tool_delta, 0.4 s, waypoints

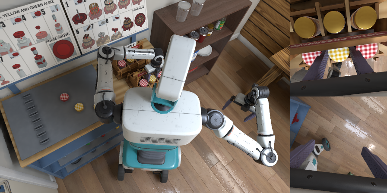R 619 1047 476, 0 100 0, 84 0 -54, 128. L 134 1131 765, -3 100 5, 85 0 53, 57. Base. Camera 2054, 7 88 48, 100 -8 0

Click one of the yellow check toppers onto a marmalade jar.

R500500500 L500500495500500500491 B500500500
